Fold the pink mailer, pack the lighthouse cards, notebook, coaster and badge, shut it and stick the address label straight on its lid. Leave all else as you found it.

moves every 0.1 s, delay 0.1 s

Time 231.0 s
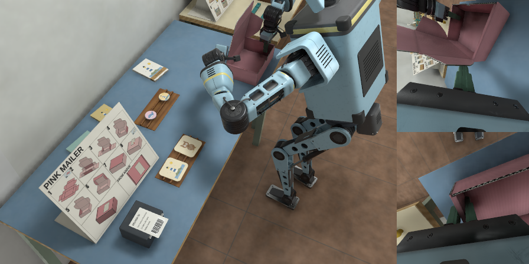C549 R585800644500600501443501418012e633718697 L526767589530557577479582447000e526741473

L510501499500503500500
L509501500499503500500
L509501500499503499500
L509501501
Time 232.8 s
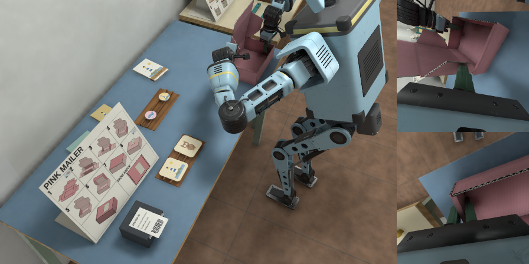C549 R585800644500600501442500418011e633718697 L538767593532557575477582447000e525743475

L507500513500497499500
L505499513500496500500
L503499514500496500500e494503511
L501499514500496500500
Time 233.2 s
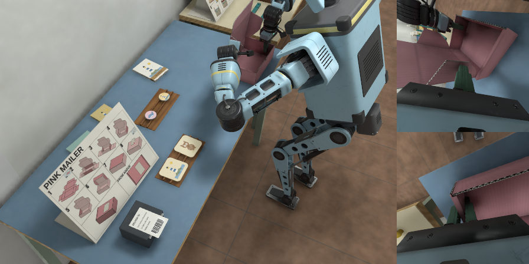C549 R585800644500600501442500418011e633718697 L541767598529557577480582446000e523746480

L500498514500496500500
L499499509
hold
hold
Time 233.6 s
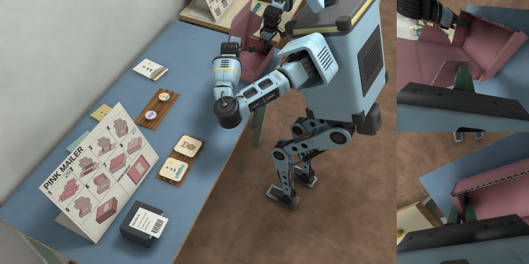C549 R585800644500600500442500418011e633718697 L541766603525558578483582445000e521747485

L500500501
L500500502501499500500
L498500506500497500500
L496499510500494500500
